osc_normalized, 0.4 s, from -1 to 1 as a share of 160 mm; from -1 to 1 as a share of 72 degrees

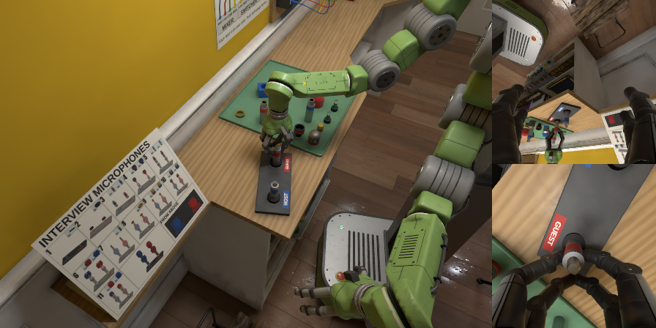R 496 5 78, 0 0 -100, 84 54 0, 18, tips 18 -17 146, 18 17 146, -18 5 145, -18 -4 145. L 303 503 181, 26 -43 -87, 85 52 0, 126, tips 18 74 147, 18 -74 147, -18 -74 147, -18 74 147. Base. Camera 435 830 946, 12 -64 -76, -98 -20 0

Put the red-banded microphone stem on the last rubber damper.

[-0.035, -0.013, -0.003, 0.001, 0.003, -0.234, 0.95, 0.000, 0.000, 0.000, 0.000, 0.000, 0.000, 0.000, 0.000, 0.000, 0.000, 0.000, 0.000, 0.000, 0.000, 0.000, 0.000, 0.000, 0.000, -1.00, 0.000, 0.000, 0.000, 0.000, 0.000, 0.000, 0.000, 0.000, 0.000, 0.000, 0.000, 0.000, 0.000, 0.000, 0.000]
